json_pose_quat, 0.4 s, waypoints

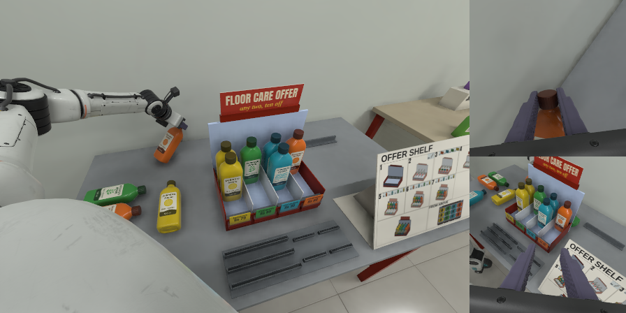R 573 -175 414, 7 74 -67, 100 -9 0, 44. L 578 673 137, 60 31 -74, 13 -95 -29, 32. Base. Head 36 42. Camera 138 50 592, 60 44 -67, 59 -81 0
{"right": {"position": [0.573, -0.175, 0.414], "rotation": [0.274, -0.676, -0.615, -0.300], "gripper": 0.044}, "left": {"position": [0.578, 0.673, 0.137], "rotation": [0.162, -0.932, -0.016, -0.324], "gripper": 0.032}, "base": [0.000, 0.000, 0.000], "head": [0.628, 0.733]}

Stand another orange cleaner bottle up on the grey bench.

{"right": {"position": [0.573, -0.176, 0.414]}, "left": {"position": [0.552, 0.701, 0.164], "rotation": [0.216, -0.876, -0.181, -0.390], "gripper": 0.022}, "head": [0.627, 0.733]}
